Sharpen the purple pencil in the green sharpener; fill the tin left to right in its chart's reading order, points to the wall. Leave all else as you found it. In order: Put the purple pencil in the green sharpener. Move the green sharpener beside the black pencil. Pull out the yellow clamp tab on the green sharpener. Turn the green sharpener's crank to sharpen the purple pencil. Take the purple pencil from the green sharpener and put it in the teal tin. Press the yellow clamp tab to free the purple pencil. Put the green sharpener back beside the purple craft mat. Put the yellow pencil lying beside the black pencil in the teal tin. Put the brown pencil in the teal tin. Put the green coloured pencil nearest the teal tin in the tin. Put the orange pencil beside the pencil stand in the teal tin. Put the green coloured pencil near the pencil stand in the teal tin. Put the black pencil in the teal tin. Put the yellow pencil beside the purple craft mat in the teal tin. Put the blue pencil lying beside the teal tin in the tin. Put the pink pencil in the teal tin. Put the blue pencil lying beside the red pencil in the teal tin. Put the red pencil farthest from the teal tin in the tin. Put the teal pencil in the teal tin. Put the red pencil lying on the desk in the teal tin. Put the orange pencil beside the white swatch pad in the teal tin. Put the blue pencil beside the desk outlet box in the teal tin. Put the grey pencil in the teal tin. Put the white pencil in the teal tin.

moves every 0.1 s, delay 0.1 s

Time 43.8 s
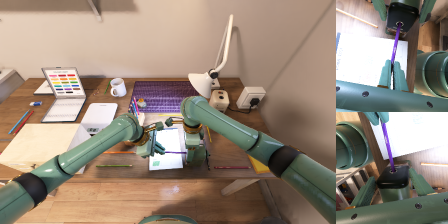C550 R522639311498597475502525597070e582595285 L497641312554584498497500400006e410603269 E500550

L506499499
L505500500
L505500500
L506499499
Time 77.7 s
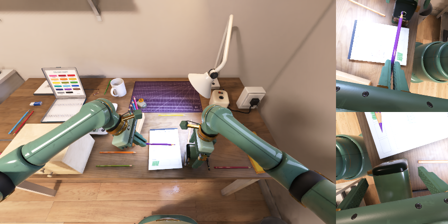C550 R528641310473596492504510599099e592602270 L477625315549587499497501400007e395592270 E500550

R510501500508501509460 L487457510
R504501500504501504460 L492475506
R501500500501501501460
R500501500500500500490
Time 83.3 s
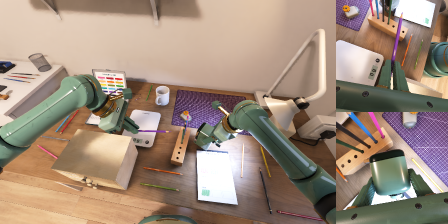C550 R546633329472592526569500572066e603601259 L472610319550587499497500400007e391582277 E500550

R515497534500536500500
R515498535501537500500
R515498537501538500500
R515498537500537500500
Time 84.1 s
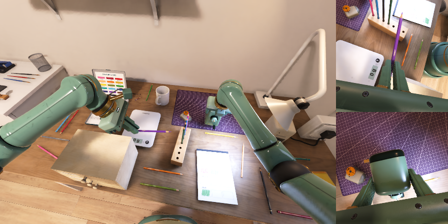C550 R558633361511593536595500470066e584601276 L473610319550587499497500400007e391582277 E500550

R512497531501531500500
R512499529501528500500
R511500526501525499500
R510502523501522499500
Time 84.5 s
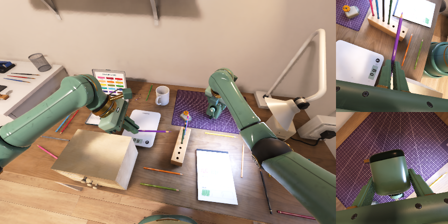C550 R564633375526593527572500431066e572593289 L473610319550587499497500400007e391582277 E500550

R507506518501517500500
R504509510501509500500
R501511503
R500509500500500500500
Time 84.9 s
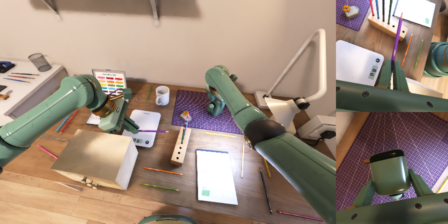C550 R567637382531592522556500417066e566583298 L473610319550587499497500400007e391582277 E500550

R500506499
R500503500
R500502500500500499538
hold
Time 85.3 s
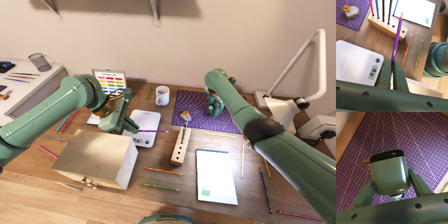C550 R567640382531592522556500417068e565582298 L473610319550587499497500400007e391582277 E500550

R500500499
hold
R500498499
R498491498
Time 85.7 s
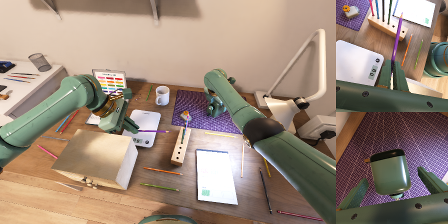C550 R567641382532592521556500417104e564582299 L473610319550587499497500400007e391582277 E500550

R495483495
R492475493
R491471493
R492476494
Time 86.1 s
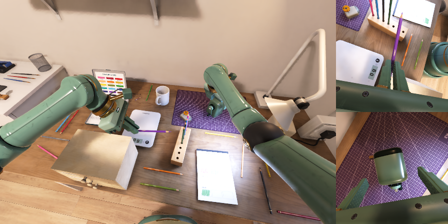C550 R564632380532592522556500417104e565584297 L473610319550587499497500400007e391582277 E500550

R494484496
R497492498
hold
R500499499
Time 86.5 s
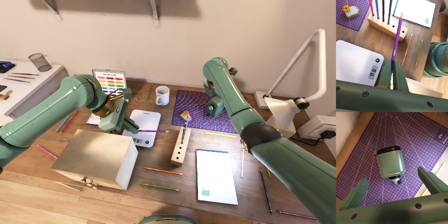C550 R562626378532592522556500417104e563585296 L473610319550587499497500400007e391582277 E500550

hold
L498500502500499500500
L487501512500494500500
L476503523500488500500
L469504530500483500500
L466504534501479500500
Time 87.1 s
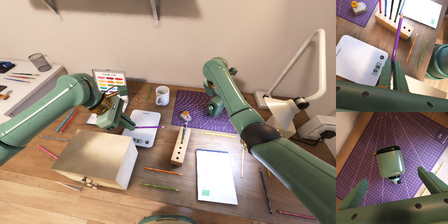C550 R562626378532592521556500417104e563585296 L467611324550587503506500400007e389581275 E500550

L466504535501476500500
L466505535500474500500
L466504535500472501500
L466504533501472501500
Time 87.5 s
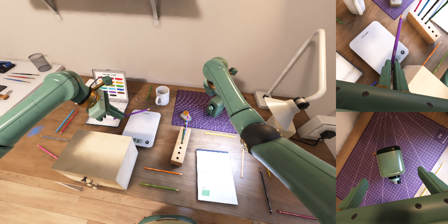C550 R562626378532592521556500417104e563585296 L453613339546587519540499408007e385579272 E500550

L466506532501472500500e500503497
L466511532501471500500e504506499
L467517531501471501500e506507501
L469522528500472501500e508509502
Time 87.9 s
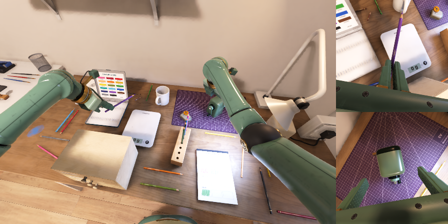C550 R562626378532592521556500417104e563585297 L438616354534587537574499433007e385580271 E500550

L473529524500474500500
L479535520501475500500
L485540513501477501500
L490543507501481501500
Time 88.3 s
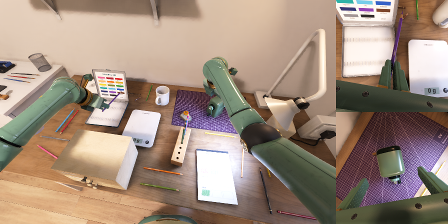C550 R562626378532592521556500417104e563585296 L426629366517587546595499467007e390585273 E500550

L496541503501487501500
L500536500500493501500
L501521499
L501507499
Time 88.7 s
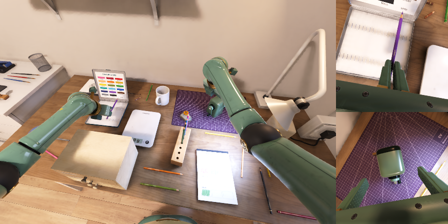C550 R562626378532592521556500417104e563585296 L423646368506587549599500488007e396592272 E500550

hold
hold
L500507500
L500515501
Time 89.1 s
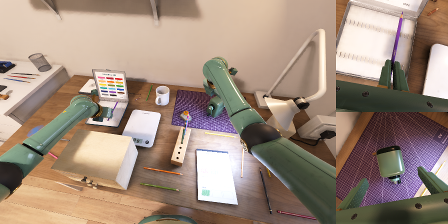C550 R562626378532592521556500417104e563585296 L423648368506587549599501488007e397592272 E500550

L500517501
L500514500
L500508499501500500500
L500503499501500500514
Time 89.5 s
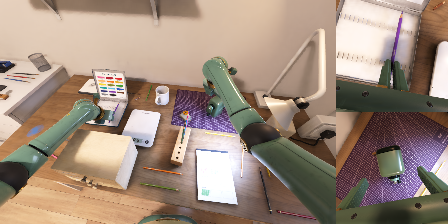C550 R562626378532592521556500417104e563585296 L423655368506587549599500488007e400594273 E500550

L500501499500500500506
hold
hold
hold
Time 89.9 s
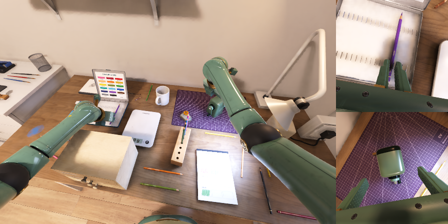C550 R562626378532592521556500417104e563585296 L423656368506587549599500488013e400595272 E500550

hold
R498500480500497501487e507520485
R496502459500494501474e509540467
R496505444499491501500e505547455
R495507437498488501487e500544449
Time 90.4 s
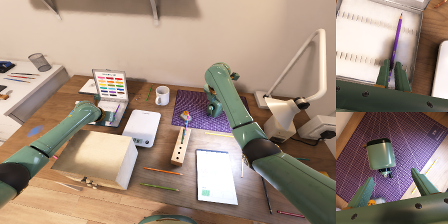C550 R561627367529593524562501421078e565594289 L423656368506587549599500488013e400595272 E500550

R496509434497486502500e499539445
R498511434497485502487e501533443
R501516435497484501500e510526442
R503521437496484501487e522518441
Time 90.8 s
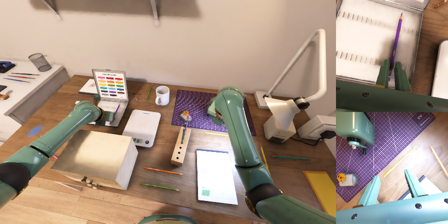C550 R559631338521594527577501437052e567612265 L423656368506587549599500488013e400594272 E500550

R508525440496483501500
R514525443496483501487
R528519447496483501500
R541510452496484502500
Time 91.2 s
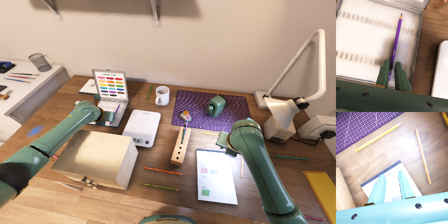C550 R564641313513595528591500458026e581616239 L423656368506587549599500488013e400595272 E500550

R551502459497485502500
R555496466497487501500
R559492473498490500500
R560492482498493500500e529467470
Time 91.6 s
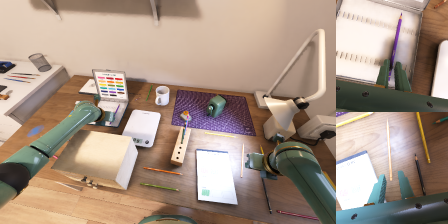C550 R586641296505597526598501478026e606604218 L423656368506587549599500488013e400595273 E500550

R556497502499496500500
R547505520
R531516523
R515524515
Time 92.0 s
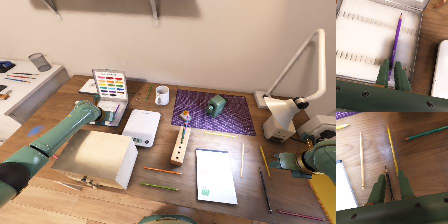C550 R609641299503597525599501483026e615594213 L423656368506587549599500488013e400595272 E500550

R504517507500500499500
R500506502
hold
hold
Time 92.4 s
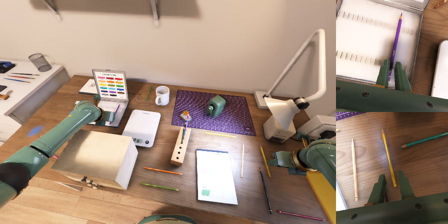C550 R611647302504597525599500484026e614596216 L423656368506587549599500488013e400595272 E500550

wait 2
R499500500
hold
R499500499
hold
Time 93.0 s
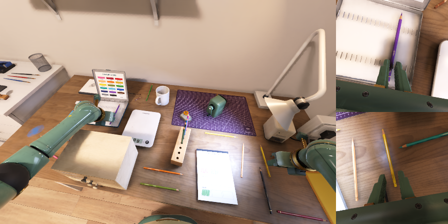C550 R611647302504597525599500483026e614596216 L423656368506587549599500488013e400595272 E500550

hold
R499510500
R498520499e488510499
R500523499
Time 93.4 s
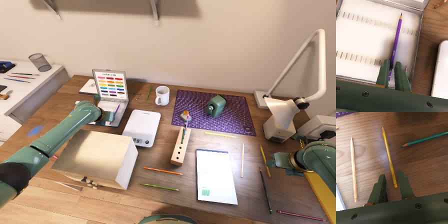C550 R610651302504597525599500483026e613597216 L423656368506587549599500488013e400595272 E500550

R501520500
R500513500
R500505500
hold
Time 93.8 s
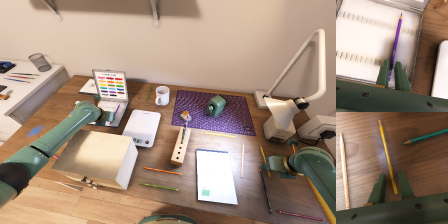C550 R610658301504597525599500484026e609601216 L423656368506587549599500488013e400595272 E500550

R500500499500501500500
R500500499500501500474
hold
hold
